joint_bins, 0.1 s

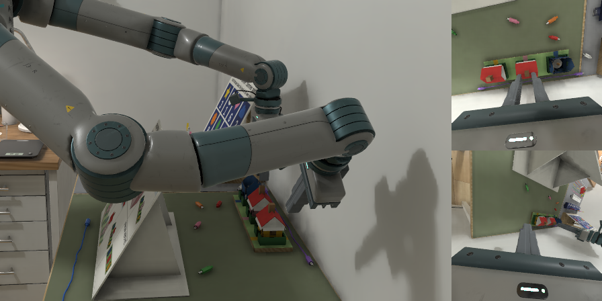R joints 52 38 -32 63 -90 98 -171, 691 -318 1021, -5 65 -76, -5 75 65, 0. L joints 76 15 -89 63 -101 81 -132, 729 86 941, 0 0 -100, 2 100 0, 26. Torso joints 849. Base. Camera 393 -1230 1412, 17 94 -29, 99 -16 5

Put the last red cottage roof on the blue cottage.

128 128 128 128 128 128 128 0 128 129 128 130 128 128 130 52 128 128 128 128
